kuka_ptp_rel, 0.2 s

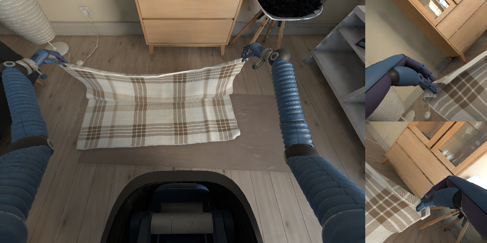R joints 57 30 -9 81 56 -44 -26, 998 -404 393, 44 18 -88, 82 33 47, 6, tips 15 31 145, 15 52 143, 5 52 141, -11 46 138. L joints 64 36 15 49 83 -55 -71, 969 752 388, 56 -19 -81, -77 25 -59, 8, tips 12 -22 144, 23 -44 143, 5 -46 143, -10 -41 137. Torso joints 24. Camera 279 0 980, 41 -1 -91, -1 -100 1

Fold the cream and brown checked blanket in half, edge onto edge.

R: PTP_REL {A1 0.05, A2 -0.03, A3 -0.04, A4 -0.12, A5 0.03, A6 0.04, A7 -0.07}
R: GRIP(0.0)
L: PTP_REL {A1 -0.07, A2 -0.03, A3 0.00, A4 0.10, A5 -0.03, A6 0.03, A7 0.07}
L: GRIP(0.0)
